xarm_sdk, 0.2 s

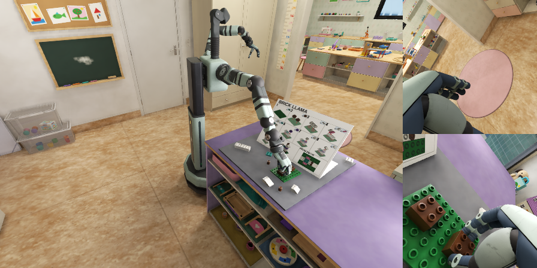R 144 -818 35, 2 -1 -100, 21 -98 1, 26, tips 13 19 104, 19 57 105, 5 57 105, -9 36 47. L 525 254 378, 0 0 -100, -100 0 0, 81, tips 13 10 103, 18 -89 104, 3 -89 105, -11 -90 102. Base. Camera -443 -1400 752, 22 81 -55, 96 -28 -3
right.set_servo_cartesian([144.4, -818.2, 35.3, 179.5, -1.0, 12.0])
right.set_gripper_position(273)
right.move_thumb(13.2, 18.5, 104.2)
right.move_index(19.5, 57.0, 105.2)
right.move_middle(5.4, 57.0, 104.7)
right.move_ring(-8.6, 36.4, 46.8)
left.set_servo_cartesian([525.1, 254.0, 378.3, 179.9, 0.1, -90.0])
left.set_gripper_position(850)
left.move_thumb(12.6, 10.3, 103.3)
left.move_index(17.8, -89.0, 104.3)
left.move_middle(3.4, -89.5, 105.3)
left.move_ring(-10.6, -90.1, 102.1)
base.move(0.0, 0.0, 0.0)

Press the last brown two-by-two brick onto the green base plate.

right.set_servo_cartesian([143.8, -817.4, 34.0, 179.5, -1.0, 12.1])
right.set_gripper_position(116)
right.move_thumb(14.1, 43.6, 96.3)
right.move_index(18.4, 44.4, 101.9)
right.move_middle(4.3, 46.2, 100.0)
right.move_ring(-8.6, 36.5, 46.8)
left.set_servo_cartesian([524.6, 254.4, 378.6, 179.9, 0.0, -90.0])
base.move(0.1, 0.1, 0.0)
